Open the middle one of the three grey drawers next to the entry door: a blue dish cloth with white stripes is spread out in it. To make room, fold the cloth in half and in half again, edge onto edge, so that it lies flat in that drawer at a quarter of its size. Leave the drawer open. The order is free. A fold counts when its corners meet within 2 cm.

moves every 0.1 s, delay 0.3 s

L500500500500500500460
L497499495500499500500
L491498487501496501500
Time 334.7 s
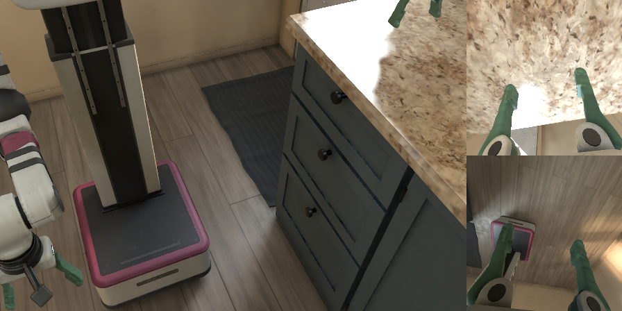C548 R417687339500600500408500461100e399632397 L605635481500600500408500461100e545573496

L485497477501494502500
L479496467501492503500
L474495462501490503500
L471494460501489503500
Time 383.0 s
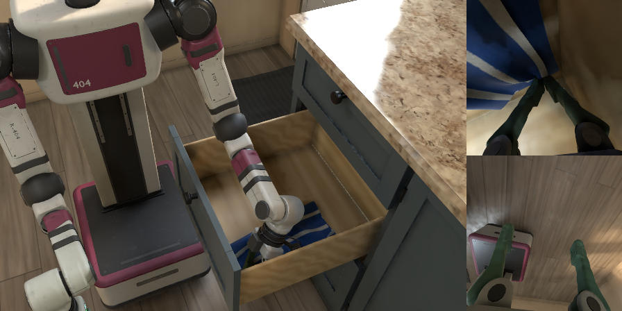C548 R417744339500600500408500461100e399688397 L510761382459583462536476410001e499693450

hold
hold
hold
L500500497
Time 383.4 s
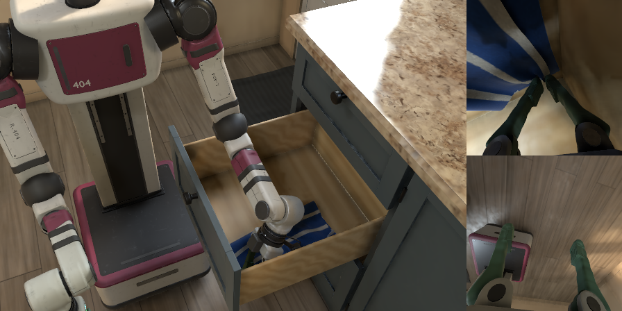C548 R417744339500600500408500461100e399689397 L511761382459583462536476410013e499693450

L501498490
L501491489
L499480493
L506476505501499498500
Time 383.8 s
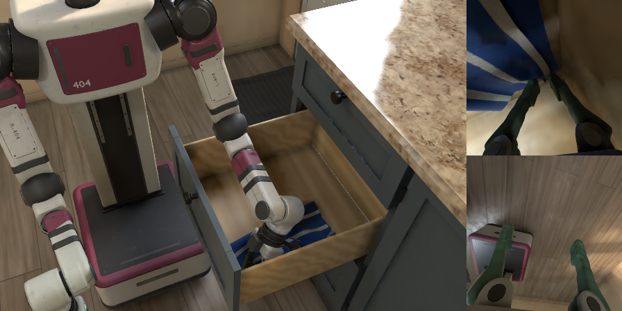C548 R417743339500600500408500461100e399688397 L511761381459583462536476410018e500692448

L521480518504497494500
L532485528506496491500
L538488532507495489500
L539489533507494488500
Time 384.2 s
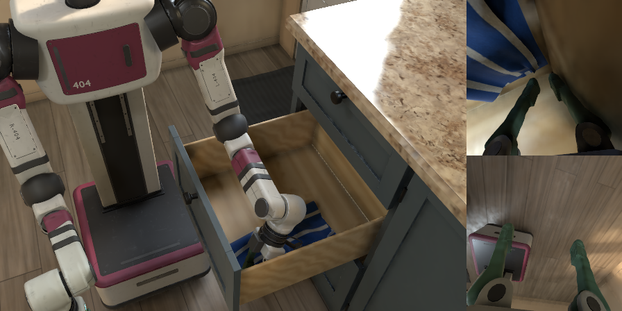C548 R417744339500600500408500461100e399688397 L512754379460584462536476410018e500692450

L539488534507494488500
L538488534507494488500
L538488534507494488500
L536488532507494488500
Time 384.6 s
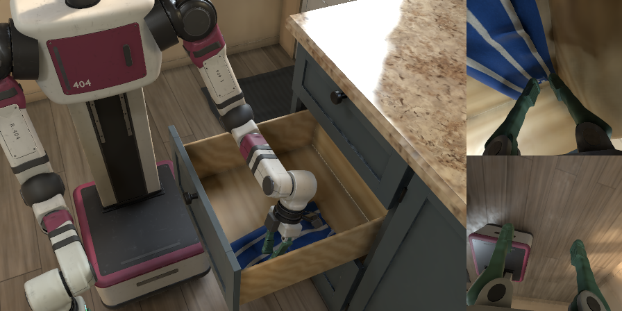C548 R417744339500600500408500461100e399688397 L527748392477592468540479411018e504693460

L532489528506495489500
L526491523505496491500
L518494517504497494500
L510496509502498496500
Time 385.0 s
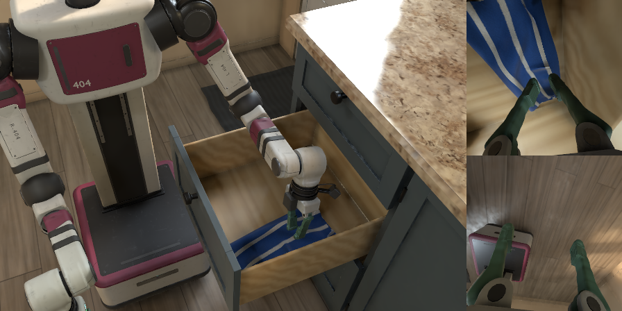C548 R417744339500600500408500461100e399688397 L546742408499597477545480413018e511690472

L504498503
hold
hold
L507504501503499500508
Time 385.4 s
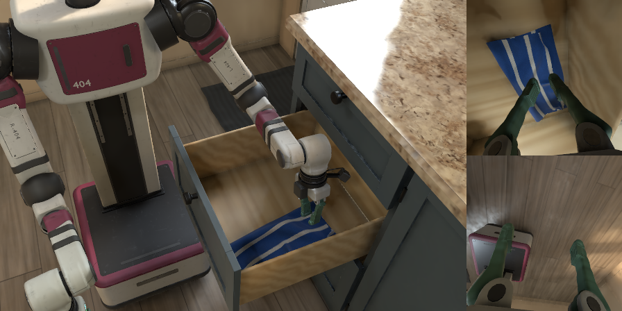C548 R417744339500600500408500461100e399689397 L552739414508598481546479414018e513689475

L516509502506497499500
L525515502509495498500
L529519503511494498500
L528520503511494498500
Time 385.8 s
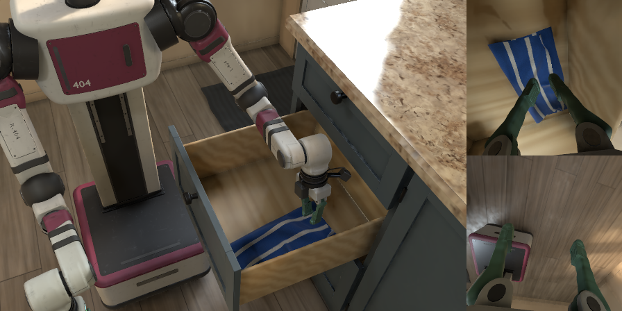C548 R417743339500600500408500461100e399689397 L554740414508598483547481414018e514689474

L524521503510495498500
L518521502508496498500
L513521501506497497500
L508521500504499498500
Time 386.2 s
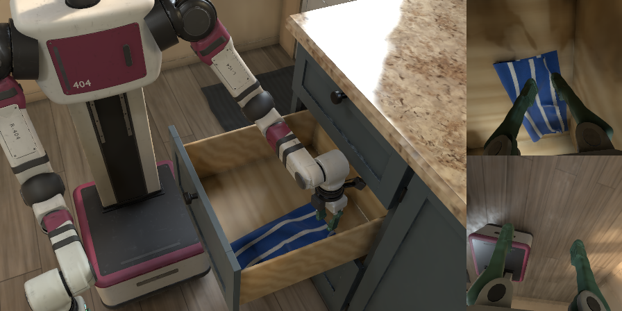C548 R417744339500600500408500461100e399689397 L567749415511599500554494416026e518685457

L503521500503500499500
L501518500
L500513500500500498500
L500506500
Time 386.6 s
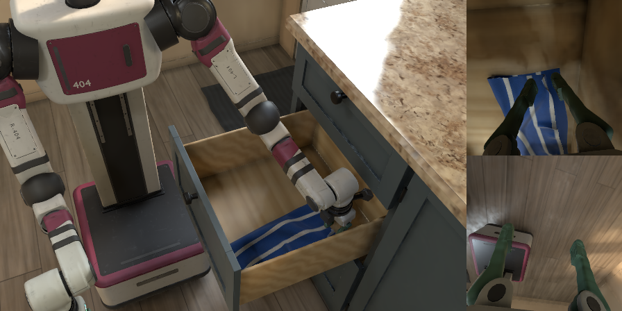C548 R417744339500600500408500461100e399689397 L572758416513599509557500418026e519680442

hold
hold
L500501500500500500490
L500501500500500500490
